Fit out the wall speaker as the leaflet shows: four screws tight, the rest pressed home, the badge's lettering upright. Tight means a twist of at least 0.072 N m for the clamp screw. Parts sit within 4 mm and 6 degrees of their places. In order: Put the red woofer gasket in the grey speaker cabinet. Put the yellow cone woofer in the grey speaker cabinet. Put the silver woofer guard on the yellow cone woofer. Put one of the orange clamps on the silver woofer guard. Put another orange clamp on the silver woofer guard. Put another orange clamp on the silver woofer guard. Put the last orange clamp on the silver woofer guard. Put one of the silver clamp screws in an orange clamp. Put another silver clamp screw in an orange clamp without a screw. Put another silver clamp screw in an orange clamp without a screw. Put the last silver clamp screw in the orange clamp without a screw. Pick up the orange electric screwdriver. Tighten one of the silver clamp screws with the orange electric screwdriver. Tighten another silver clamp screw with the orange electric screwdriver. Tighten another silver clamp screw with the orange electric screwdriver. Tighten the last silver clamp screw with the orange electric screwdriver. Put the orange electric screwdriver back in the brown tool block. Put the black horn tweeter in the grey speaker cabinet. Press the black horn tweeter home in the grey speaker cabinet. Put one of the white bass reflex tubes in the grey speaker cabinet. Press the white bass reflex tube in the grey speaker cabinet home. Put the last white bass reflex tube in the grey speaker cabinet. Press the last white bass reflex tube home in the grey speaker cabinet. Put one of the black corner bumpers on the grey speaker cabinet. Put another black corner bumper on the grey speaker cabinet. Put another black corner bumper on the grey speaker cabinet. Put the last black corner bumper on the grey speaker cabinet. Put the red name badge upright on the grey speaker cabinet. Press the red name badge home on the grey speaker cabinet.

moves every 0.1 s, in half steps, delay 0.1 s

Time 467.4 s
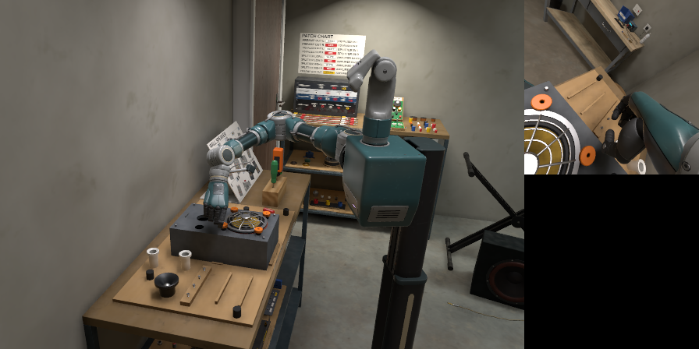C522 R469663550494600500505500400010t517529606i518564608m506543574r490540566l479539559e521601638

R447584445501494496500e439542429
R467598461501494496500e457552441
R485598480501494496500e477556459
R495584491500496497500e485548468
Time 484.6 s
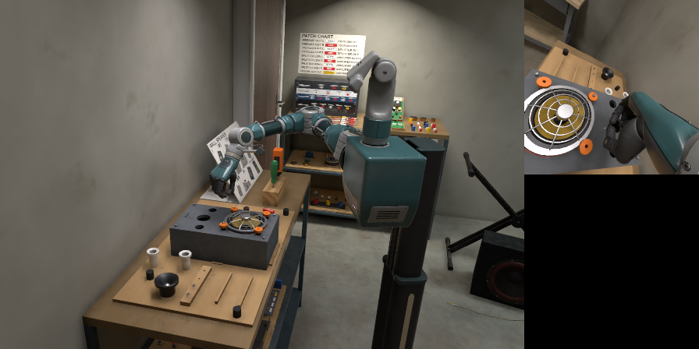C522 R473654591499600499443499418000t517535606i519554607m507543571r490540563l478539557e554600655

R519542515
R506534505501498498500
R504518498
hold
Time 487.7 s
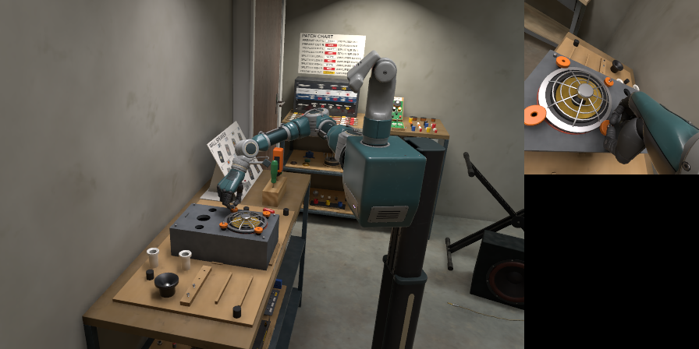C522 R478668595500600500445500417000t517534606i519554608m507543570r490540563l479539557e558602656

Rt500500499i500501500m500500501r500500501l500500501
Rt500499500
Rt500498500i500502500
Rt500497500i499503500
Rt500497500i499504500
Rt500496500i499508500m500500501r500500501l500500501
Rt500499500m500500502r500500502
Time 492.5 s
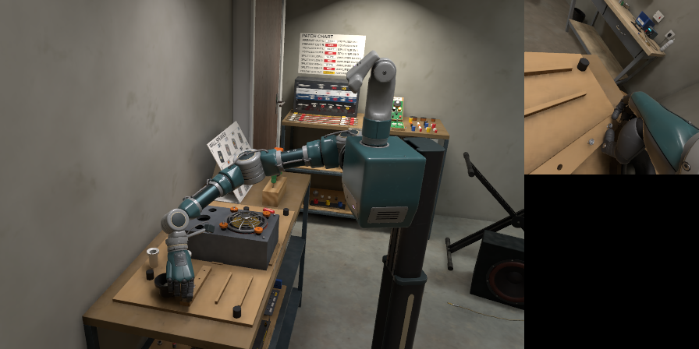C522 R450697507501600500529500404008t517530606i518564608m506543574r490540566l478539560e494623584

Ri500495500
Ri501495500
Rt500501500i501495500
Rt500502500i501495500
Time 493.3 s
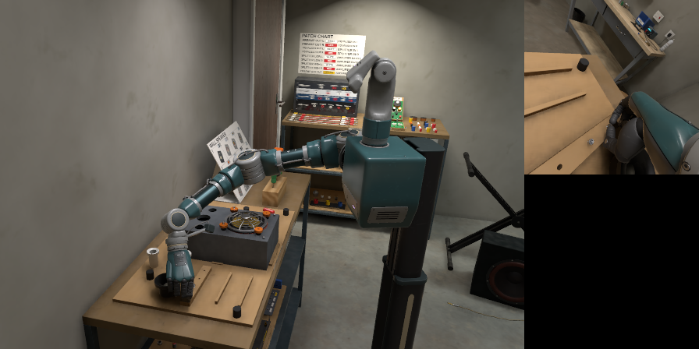C522 R450697507500600500529500404000t517536607i519554609m506543574r490540566l478539560e494623584

Rm500500498r500500498l501500498
Rt500502500i500498500m500500497r500500497
Ri500498500l500500498
R504498498
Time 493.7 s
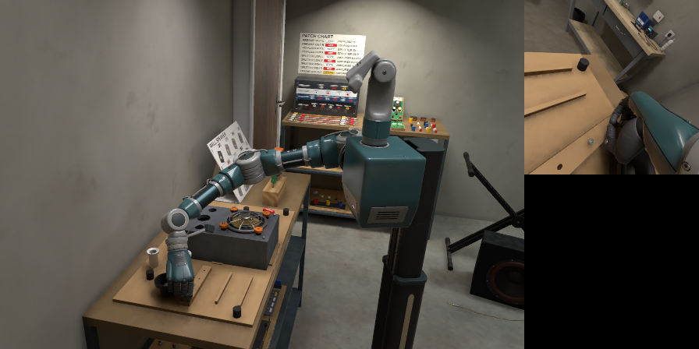C522 R450697507501600500529500404000t517535606i519554608m506543571r490540563l479539557e494623584

R503492500
R503486500r500501499
R504478498
R504476498
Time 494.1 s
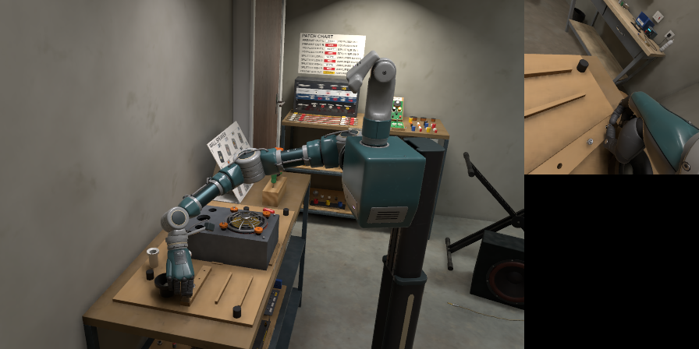C522 R450695507500600500529500404000t517535607i519554608m506543571r490541563l479539557e494622585

R503476500
R501480498
R501486498
hold
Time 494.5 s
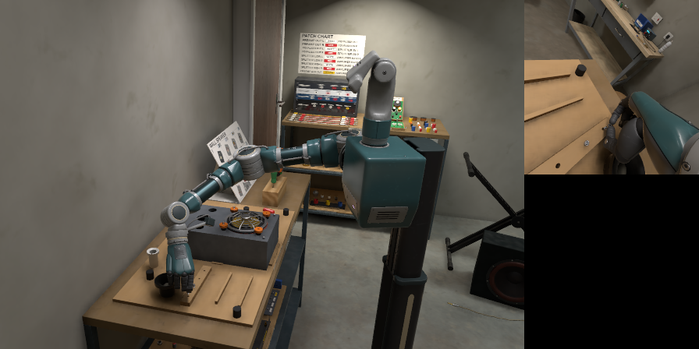C522 R450691507500600500529500404000t517535607i519554608m506543571r490541562l479539557e494620586

hold
hold
R506486499502504501500e496486502
R509468502502506501500e498472516
R524444519500512500500e503458551
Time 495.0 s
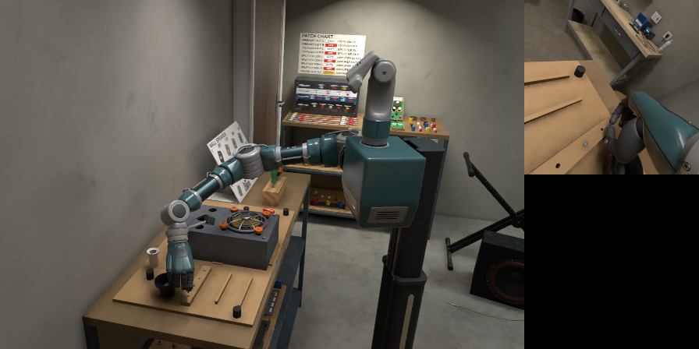C522 R451689507500600500527500404000t517535607i519554608m506543571r490541562l479539557e493619587

R543436539501518498500e512450581
R562440564501522498500e525446607
R575452577501520498500e536448610
R581460584501520496500e547454611
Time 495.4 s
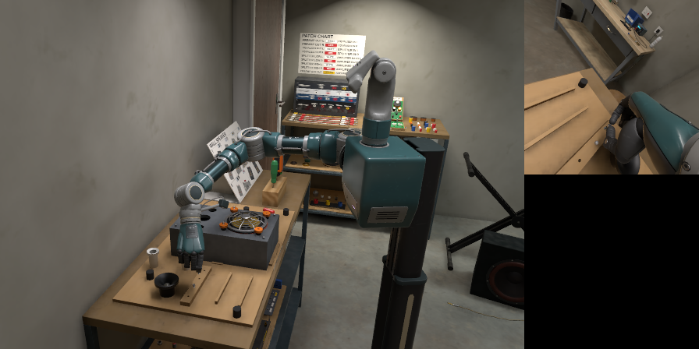C522 R460678516501600501515501401000t517535607i519554608m506543571r490541562l479539557e496609601

R581462582501520496500e557464606
R581464582502520497500e566468603
R581464582502520497500e572470595
R581464584502520497500e584472594
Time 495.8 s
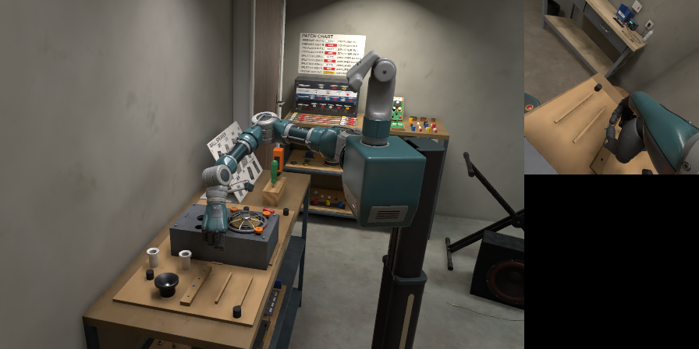C522 R476670533502600501501501400000t517535607i519554608m506543571r490541562l479539557e507600623

R580464583502520497500e593480592
R580464579501520498500e599488581
R578466572502520497500
R565476559502516497500
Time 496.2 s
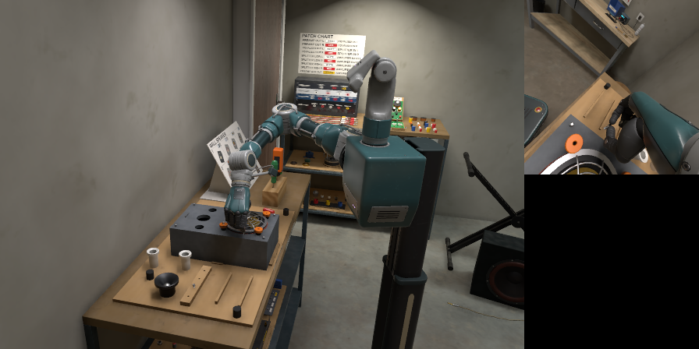C522 R492663550503600501487501401000t517535607i519554608m506543571r490541562l479539557e526595641

R548486546502514497500
R529504528501510498500
R514516514501506498500
R505514504
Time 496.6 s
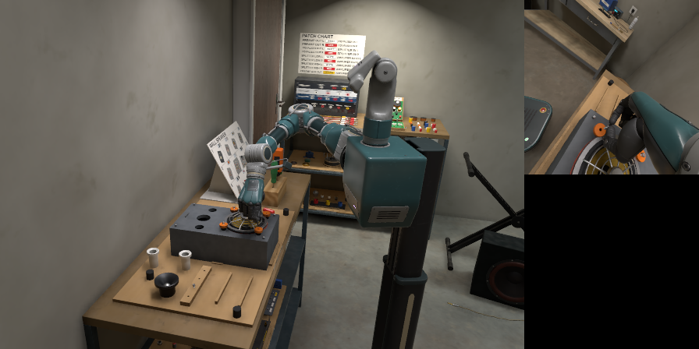C522 R500661559505600501478502403000t517535607i519554608m506543571r490541562l479539557e541597650

hold
hold
hold
R504502495
R505506494
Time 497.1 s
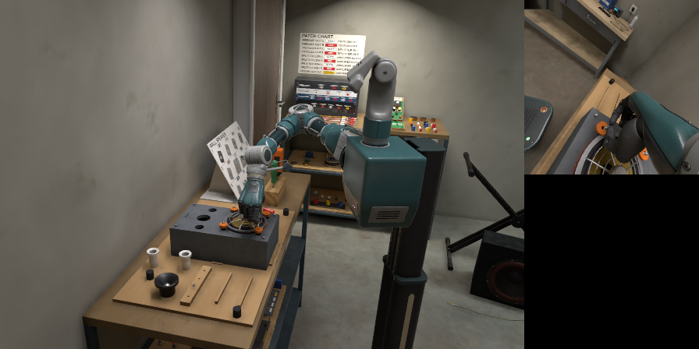C522 R500663559505600501478503403000t517535607i519554608m506543571r490541562l479539557e542598651

R505506494
hold
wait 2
R504502498500502500500
R504506498
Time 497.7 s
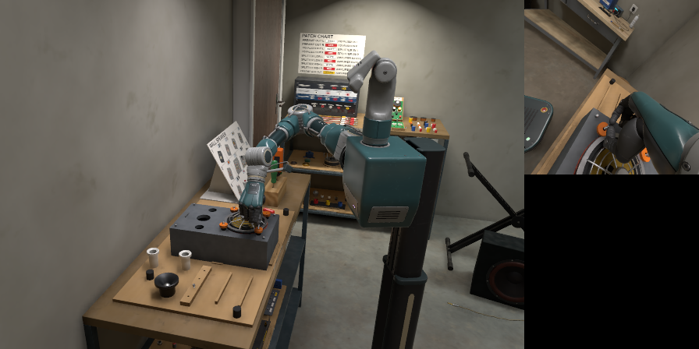C522 R501664558505600501478503403000t517535607i519554608m506543571r490541562l479539557e541598650

hold
hold
R501500498
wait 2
R504506498
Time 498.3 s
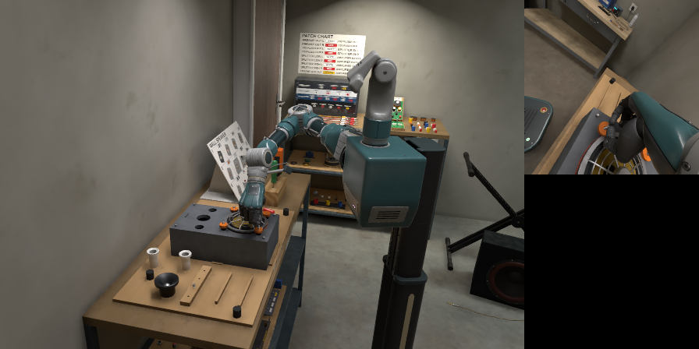C522 R501665558505600501477503403000t517535607i519554608m506543571r490541562l479539557e541598650

R504512498
R504516498
R501516498
hold
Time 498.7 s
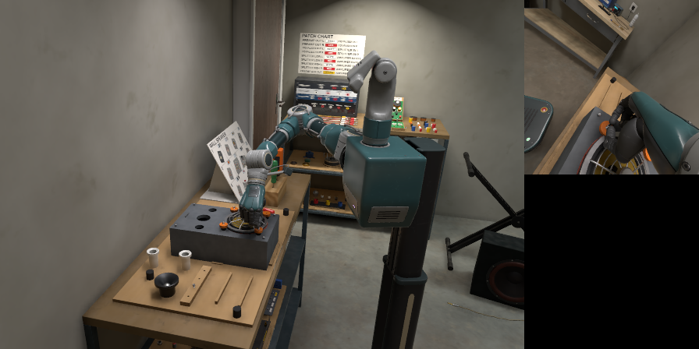C522 R501667559506600501477503403000t517535607i519554608m506543571r490541562l479539557e541599650

R502504497
Rt500502498i500498499m500500499
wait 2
Rt500501500i500499500
Rt500500501i500500501m500500501
Rt500499500i500501500
Rt500498500i500502500
Rt500497500i499503500
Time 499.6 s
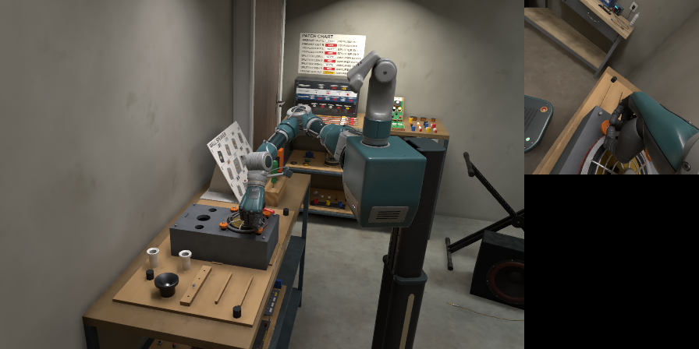C522 R501668558505600501477503403000t517535607i519554609m506543571r490541562l479539557e541599650

Rt500495501i499507500r500500501l500500501
Rt501495500i499508500m500500502r500500502l500500502
Rt500498500
Rm500500502r500500502
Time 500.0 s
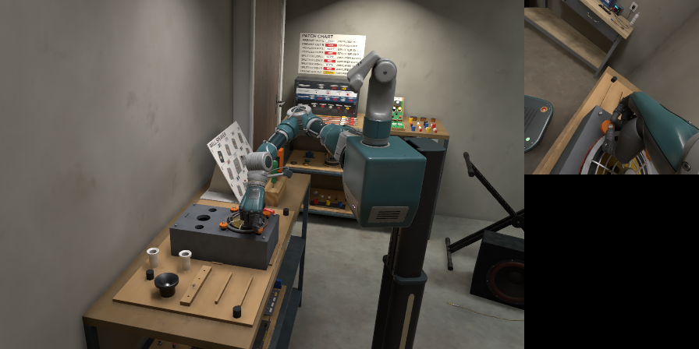C522 R501668558505600501477503403007t517530607i518560608m506543571r490541563l479539558e541599650

Rt500501500m500500502l500500501
R501492498500496500500t501500500i500501500r500499501
R500478497500490500500r500499501
R491470488499482502500t500499500
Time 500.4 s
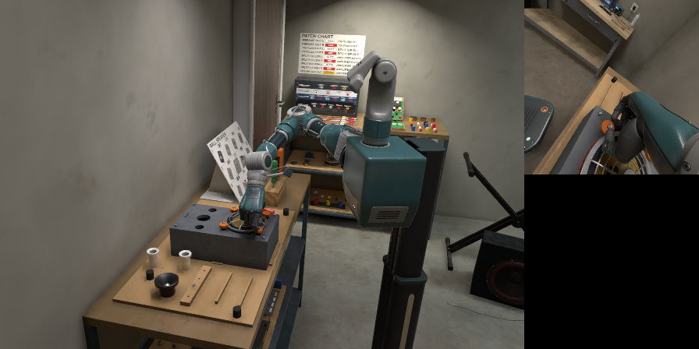C522 R501667559506600501478503402009t518530607i518564608m506543574r490540565l478539559e541599650

R481468475500474503500
R464484459500466503500i500500499e433484462
R447510445499462502500e411488445
R433534437499460502500e399504428
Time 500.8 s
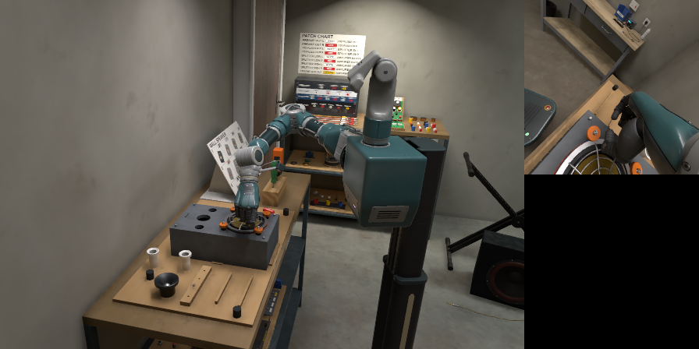C522 R496663553504600502498502400009t517529607i518564608m506543574r490540566l478539559e533597646

R427546435499458502500
R424548432499458502500
R425548431498458503500
R423546429498458503500
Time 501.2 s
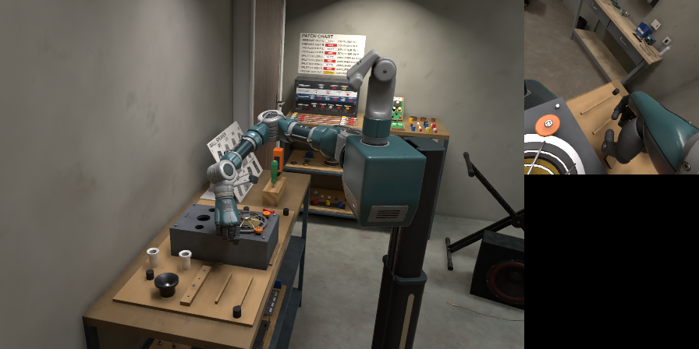C522 R480672540503600502526501404009t517529607i518564607m506543574r490540566l478539559e513600630

R425546431498458503500e431542387
R425548431498458503500
R426548432499458504500
R434546438500460503500
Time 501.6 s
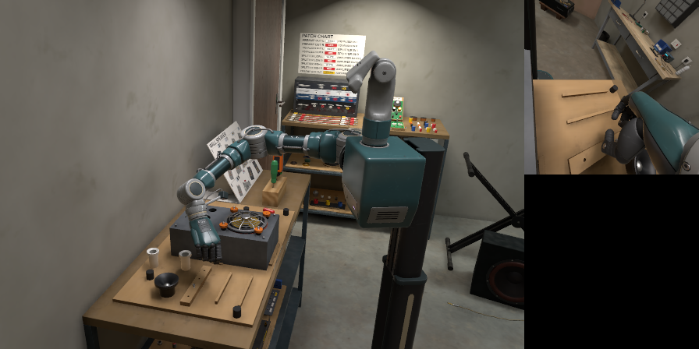C522 R464682526502600501554500416009t517529607i518564607m506543574r490540566l478539559e498609608

R446544449499466502500
R465538467499474502500
R482530484500482503500
R495518493500490503500
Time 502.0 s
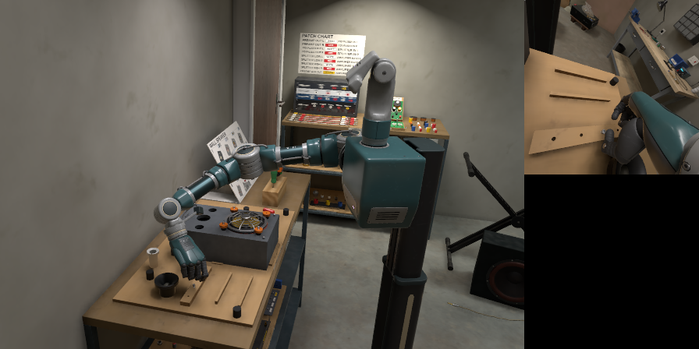C522 R454691517501600500572499430009t517529607i518564607m506543574r490540566l478539559e493619581

hold
hold
hold
hold
hold
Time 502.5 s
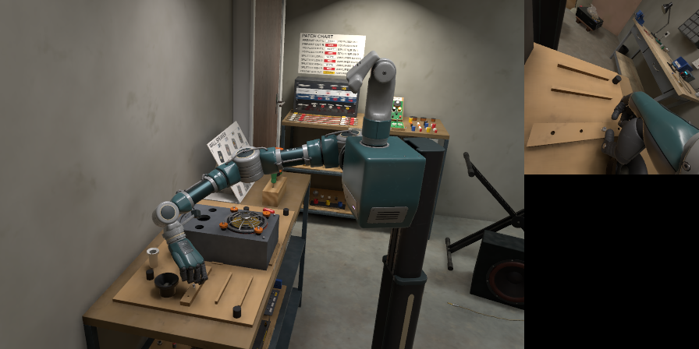C522 R454692517500600500573500431009t517529607i518564607m506543574r490540566l478539559e493620580

hold
R500498500
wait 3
R504510501
R503522502e501508488
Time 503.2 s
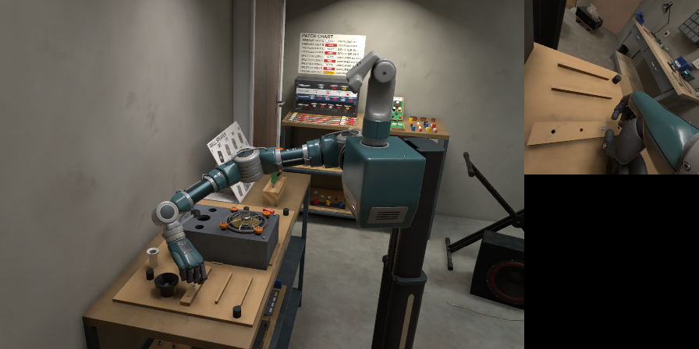C522 R453692517500600500573500431009t517529607i518564607m506543574r490540566l478539559e493619580

R503526502
R501522498
hold
R503504500
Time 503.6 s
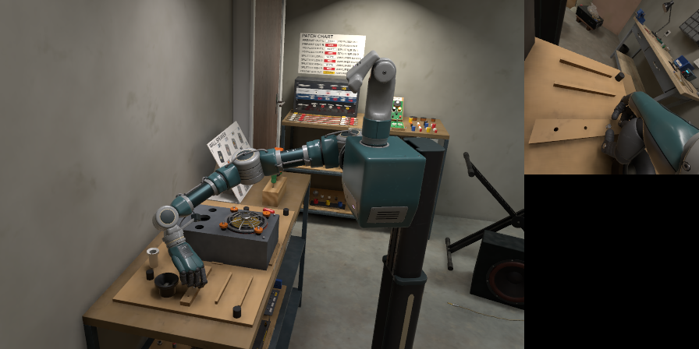C522 R453696518500600500573500431009t517529607i518564607m506543574r490540566l478539559e493621578

hold
Rt500505500i500495501
hold
Ri500495500
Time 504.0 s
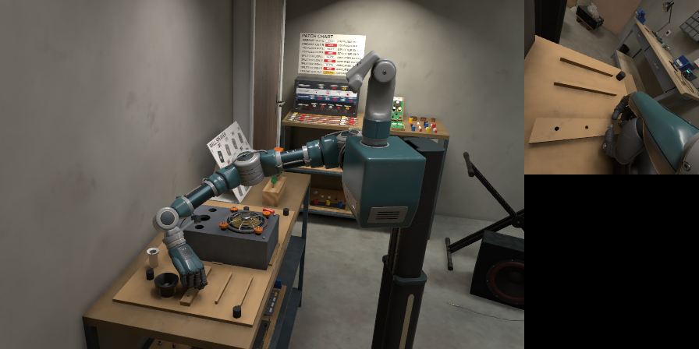C522 R453697518500600500573500431009t517530607i518564608m506543574r490540566l478539559e493622578

Rt500502500i501494500
Ri501494500
Rt500502500i501495500
Rt500503499i500494499
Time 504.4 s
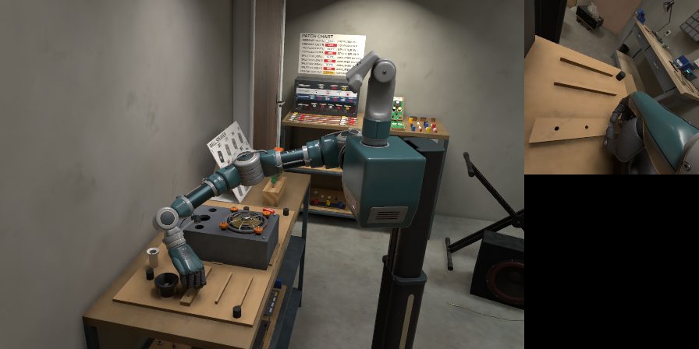C522 R453697518500600500573500431000t517534607i519556609m506543574r490540566l478539559e493622578

Ri500496499
Rt500500499i500498499m500500499
Rm500500498r500501498l501500499
Rl501500498
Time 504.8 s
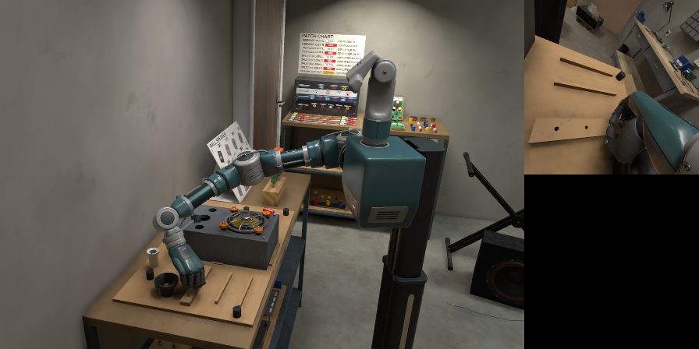C522 R453697518500600500573500431000t517535607i519554609m506543574r490540566l478539559e493622578

Rt501502499i501497499m500500498r500500498
R504496498
R504488498
R503480500
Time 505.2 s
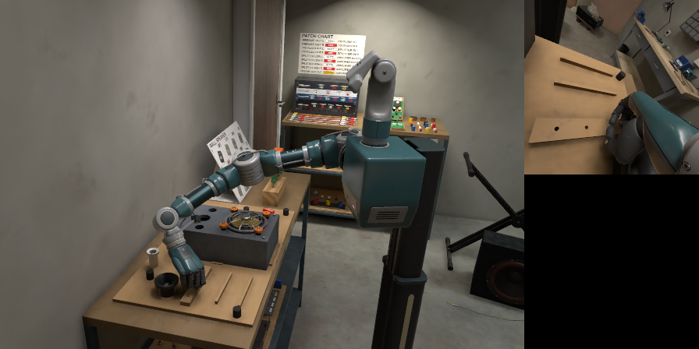C522 R453697518500600500573500431000t518534607i519553609m506543572r490540564l479539557e493622578

R501474498t500502499m500500499r500501499l500500499
R501474498
R502476497
R504482498
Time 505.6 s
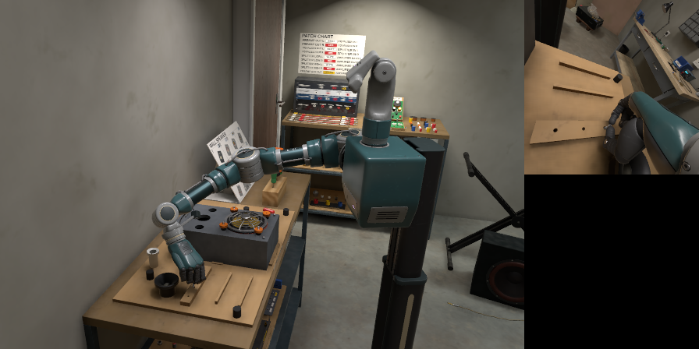C522 R453692518500600500573500431000t518534607i519553609m506543571r490541563l479539557e493619580

hold
hold
hold
R503486500500504500500
